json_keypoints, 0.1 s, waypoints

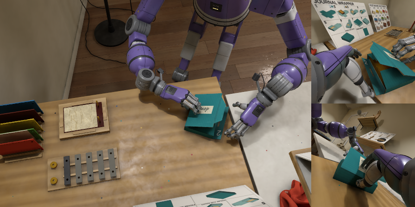R 489 67 873, 8 70 -71, 8 70 71, 49, tips 15 14 125, 21 78 126, 4 79 125, -13 79 122. L 478 225 872, 7 -53 -85, -100 -6 -4, 96, tips 15 21 118, 21 -114 119, 4 -115 120, -13 -115 116. Base. Camera 1033 138 1902, -43 -18 -88, -40 92 0
{"right": {"points": [480.2, -17.3, 957.8, 486.6, 42.9, 848.5, 492.1, 91.5, 897.6], "thumb": [15.4, 14.2, 124.6], "index": [21.1, 78.5, 125.9], "middle": [3.6, 78.5, 125.3], "ring": [-12.7, 79.4, 121.8]}, "left": {"points": [470.0, 288.6, 973.5, 420.2, 221.3, 869.8, 535.9, 228.7, 874.3], "thumb": [15.1, 21.0, 118.1], "index": [21.0, -114.3, 119.4], "middle": [3.5, -115.2, 120.4], "ring": [-12.7, -115.3, 116.2]}, "base": [0.0, 0.0, 0.000]}

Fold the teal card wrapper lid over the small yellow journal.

{"right": {"points": [482.2, -4.5, 965.2, 487.5, 44.0, 850.2, 493.5, 97.7, 894.1], "thumb": [15.4, 14.3, 124.6], "index": [21.0, 77.7, 125.9], "middle": [3.6, 78.6, 125.3], "ring": [-12.7, 79.6, 121.9]}, "left": {"points": [470.8, 284.7, 964.5, 419.8, 225.4, 856.5, 535.1, 238.3, 857.3], "thumb": [15.0, 21.2, 118.5], "index": [20.9, -114.4, 119.4], "middle": [3.6, -115.2, 120.4], "ring": [-12.7, -115.3, 116.3]}, "base": [0.2, -0.4, 0.000]}
